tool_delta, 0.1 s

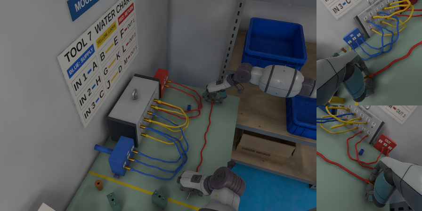R 306 961 927, 0 100 0, -96 0 29, 2, tips 24 41 133, 27 72 135, 9 56 78. L 130 959 409, 0 100 0, 91 0 -42, 2, tips 24 -42 133, 27 -73 135, 9 -56 78. Base. Camera 961, 0 73 68, 100 0 0

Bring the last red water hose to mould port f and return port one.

R500500489500500500498t501504498i501495498m500500500 L500500491500500500498t500496499i500504498m500500501 B500500500
